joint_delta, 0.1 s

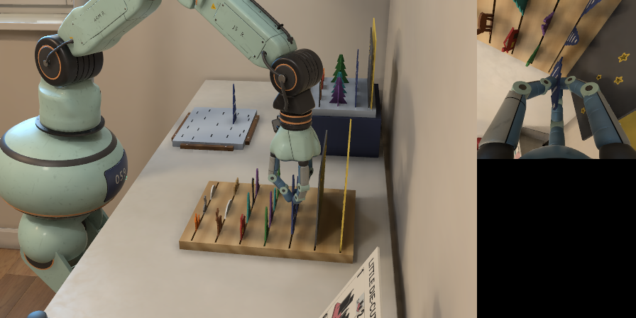R joints 26 42 73 3 58 -26, 536 -268 120, 0 0 -100, 100 -2 0, 0, tips 0 -8 146, 5 5 145, -5 4 145. Torso joints 282. Base. Camera 629 -1349 712, -17 89 -43, 98 17 -3

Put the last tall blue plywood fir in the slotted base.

R500480492499527502526t500524484i474484477m527483476 B500500500
